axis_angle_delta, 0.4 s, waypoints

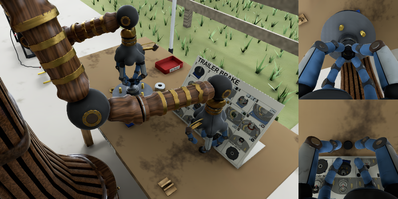R 545 -468 64, 0 0 -100, 71 70 0, 53, tips 0 -36 178, 36 0 179, 0 37 178, -37 0 179. L 441 -97 198, 0 0 -100, 41 -91 0, 32, tips 0 26 179, 26 0 179, 0 -26 179, -26 0 178. Base. Camera 22 -794 797, 45 60 -66, 81 -59 0

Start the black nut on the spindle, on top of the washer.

right gripper: 5.4; index: 0.0 0.0 0.0; middle: 0.0 0.0 0.0; ring: 0.1 0.0 0.0
left position: 0.0 -0.1 -0.6; rotation: -0.62 -0.79 -0.05 0.1; gripper: 1.7; thumb: 0.0 -1.2 -0.6; index: -1.7 -0.3 -0.8; middle: 0.3 1.7 -0.8; ring: 1.7 0.3 -0.9
base: 0.0 0.0 0.0
